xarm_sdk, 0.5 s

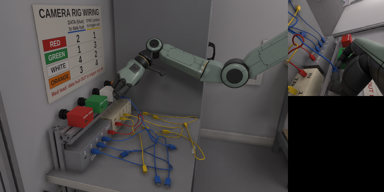R 783 298 168, 53 24 -81, -29 95 10, 3, tips 23 40 128, 24 70 131, 8 54 76, -13 52 67. Camera 197 963 512, 53 -77 -36, -83 -56 0
arm.set_servo_cartesian([782.8, 298.4, 168.4, 173.1, 34.9, -167.3])
arm.set_gripper_position(26)
arm.move_thumb(22.8, 39.6, 128.3)
arm.move_index(24.5, 70.4, 130.6)
arm.move_middle(8.4, 53.8, 76.1)
arm.move_ring(-13.3, 51.8, 67.1)

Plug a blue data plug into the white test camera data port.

arm.set_servo_cartesian([796.1, 300.8, 168.4, 173.2, 36.6, -166.8])
arm.set_gripper_position(0)
arm.move_thumb(25.0, 64.6, 114.2)
arm.move_index(29.5, 46.3, 115.6)
arm.move_middle(8.3, 53.8, 75.7)
arm.move_ring(-13.3, 52.1, 67.9)
